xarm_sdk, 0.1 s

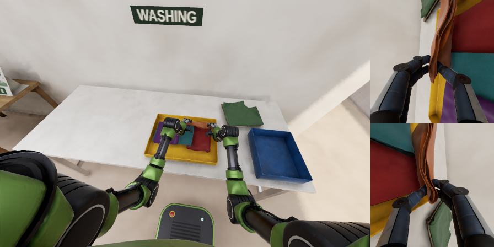R 667 -87 128, 81 38 -46, 49 1 87, 1, tips 0 -12 147, 12 6 148, -12 7 148. L 672 62 138, 81 -37 -45, -49 0 -87, 2, tips 0 10 147, 12 -10 148, -12 -9 148. Base. Head 8 52. Camera 109 10 861, 61 9 -79, 14 -99 0
right.set_servo_cartesian([666.8, -87.5, 127.9, 117.7, -10.4, 109.6])
right.set_gripper_position(6)
right.move_thumb(0.0, -11.6, 147.0)
right.move_index(11.5, 6.1, 147.8)
right.move_middle(-11.5, 6.6, 148.0)
left.set_servo_cartesian([672.2, 62.4, 138.0, -117.3, -10.4, -109.0])
left.set_gripper_position(15)
left.move_thumb(0.0, 10.0, 147.1)
left.move_index(11.5, -9.7, 148.0)
left.move_middle(-11.5, -8.9, 147.9)
base.move(0.0, 0.0, 0.0)
head.move(8.0, 52.0)

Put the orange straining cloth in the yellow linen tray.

right.set_servo_cartesian([659.6, -87.6, 120.0, 118.6, -11.1, 109.4])
right.set_gripper_position(0)
right.move_thumb(0.0, 6.3, 139.0)
right.move_index(11.5, -7.2, 141.8)
right.move_middle(-11.5, -7.4, 141.4)
left.set_servo_cartesian([663.2, 61.0, 130.0, -118.8, -11.1, -108.7])
left.set_gripper_position(0)
left.move_thumb(0.0, -0.9, 142.8)
left.move_index(11.5, -1.3, 144.8)
left.move_middle(-11.5, -1.1, 144.7)
base.move(0.0, -0.1, 0.0)
